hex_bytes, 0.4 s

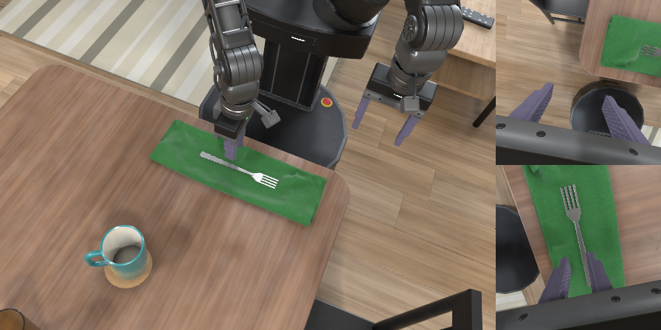R 25 836 553, 0 100 0, -40 0 -92, 26. L 308 712 528, 0 100 0, -91 0 42, 77. Camera 904, 6 85 52, 100 -7 0

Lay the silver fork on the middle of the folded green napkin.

6EB5DD487800800800C2F7FF8008008008008004C6
